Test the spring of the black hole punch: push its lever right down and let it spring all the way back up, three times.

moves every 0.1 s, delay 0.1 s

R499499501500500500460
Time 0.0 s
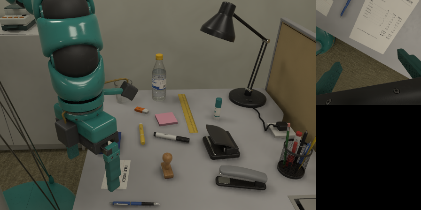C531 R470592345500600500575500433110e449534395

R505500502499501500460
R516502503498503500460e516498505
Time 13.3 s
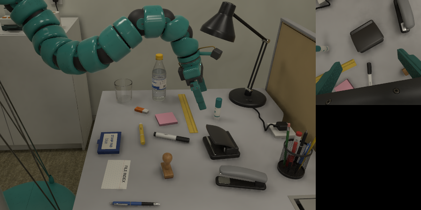C531 R537611446536593494484500401110e463567437

done
